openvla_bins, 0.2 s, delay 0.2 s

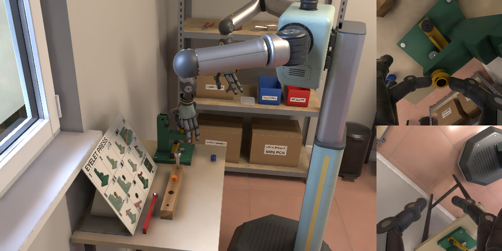R 182 -193 1964, -1 89 46, 68 35 -65, 39, tips 0 -29 145, 23 102 129, 0 27 147, -23 102 129. L -24 21 1701, -10 81 58, -60 -51 61, 23, tips 0 23 129, 23 -78 145, 0 -18 131, -23 -77 145. Base. Camera 944, 1 -88 -47

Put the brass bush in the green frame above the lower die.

128 128 128 128 128 128 78 128 128 128 128 128 128 128 128 128 128 128 128 128 128 128 128 128 128 16 128 128 128 128 128 128 128 128 128 128 128 128 128 128 128
